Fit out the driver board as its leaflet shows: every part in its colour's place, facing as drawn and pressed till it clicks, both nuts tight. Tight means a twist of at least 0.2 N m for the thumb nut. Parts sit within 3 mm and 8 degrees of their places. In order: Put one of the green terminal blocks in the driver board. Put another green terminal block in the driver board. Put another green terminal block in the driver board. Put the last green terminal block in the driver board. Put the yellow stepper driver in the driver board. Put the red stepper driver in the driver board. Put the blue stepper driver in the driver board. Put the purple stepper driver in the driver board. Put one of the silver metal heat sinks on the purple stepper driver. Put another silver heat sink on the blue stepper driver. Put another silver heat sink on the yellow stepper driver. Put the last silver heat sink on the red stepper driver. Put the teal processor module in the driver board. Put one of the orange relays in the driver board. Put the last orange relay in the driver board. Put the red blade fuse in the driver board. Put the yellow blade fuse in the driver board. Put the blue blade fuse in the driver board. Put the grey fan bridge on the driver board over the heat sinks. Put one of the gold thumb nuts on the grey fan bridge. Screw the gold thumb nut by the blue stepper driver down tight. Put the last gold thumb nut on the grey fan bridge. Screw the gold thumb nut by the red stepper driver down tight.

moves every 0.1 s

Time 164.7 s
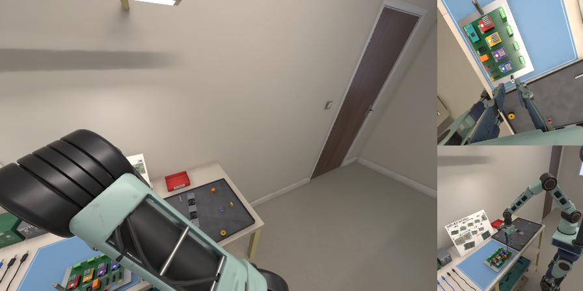C531 R408660322500600500476500597029e458530281

R536501540500511500500
R536502540500511500500
R536502540500512499500e511497521
R535501539501511499500
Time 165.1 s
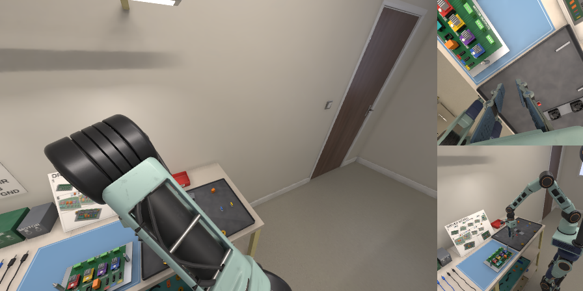C531 R423660339500600500493500600032e463529290

R535501540501511500500
R536502540500511500500
R537502540500511500500
R535502540500511500503
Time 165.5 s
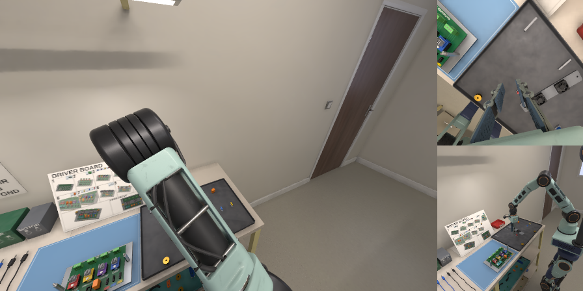C531 R439661357500600500510500600032e468529300

R535502540501511499500
R536502539501511499500
R535501539500511500500
R537501540500512500500
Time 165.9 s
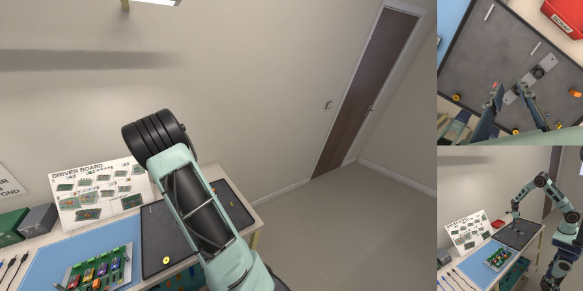C531 R455662374500600500527500596035e471532310

R536502541500511500500
R535502540501511500500
R536502539501511500500
R536502539501511500503
